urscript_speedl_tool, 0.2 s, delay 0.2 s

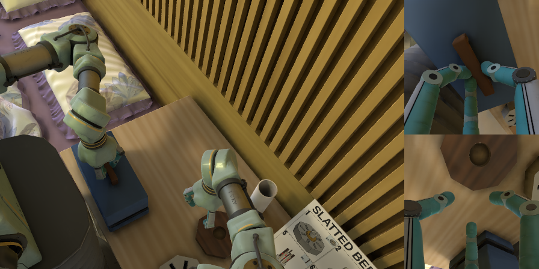R 122 882 362, 0 100 0, -80 0 -60, 57, tips 0 -36 146, 31 19 146, -32 18 146. L -160 839 446, 4 100 4, 82 -5 57, 10, tips 0 23 146, 8 -4 143, -5 -4 143. Camera 1741, 11 82 57, 99 -13 0

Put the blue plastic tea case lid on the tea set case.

speedl(in_tool([0.000, 0.000, 0.000, 0.00, 0.00, 0.00]), a=5) # right
rq_move(153) # right
set_thumb([0.000, 0.000, 0.000]) # right
set_index([0.000, 0.000, 0.000]) # right
set_middle([0.000, 0.000, 0.000]) # right
speedl(in_tool([-0.003, 0.000, 0.011, 0.00, 0.00, 0.00]), a=5) # left
rq_move(238) # left
set_thumb([0.000, 0.000, 0.000]) # left
set_index([0.000, 0.000, 0.000]) # left
set_middle([0.000, 0.000, 0.000]) # left
